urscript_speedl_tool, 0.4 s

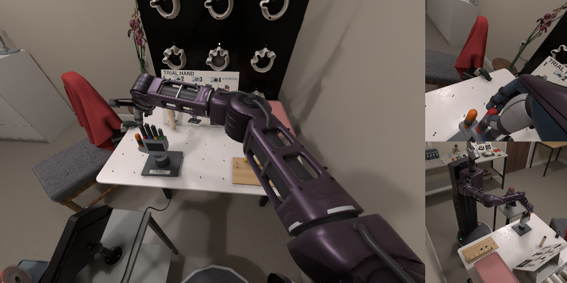R -263 366 447, -26 96 -10, -38 -1 92, 7, tips 14 29 104, 20 47 106, 5 51 105, -9 36 47, -19 35 43. Base. Head -14 46. Camera 612, 0 72 70, 100 0 0

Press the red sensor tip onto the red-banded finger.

speedl(in_tool([0.004, 0.000, -0.026, 0.00, 0.00, 0.00]), a=5)
rq_move(196)
set_thumb([-0.006, -0.084, 0.029])
set_index([0.010, 0.058, 0.015])
set_middle([0.002, 0.050, 0.013])
set_ring([0.000, 0.000, 0.000])
set_little([0.000, 0.000, 0.000])
set_base([0.000, 0.000, 0.000])
set_head([0.00, 0.00])
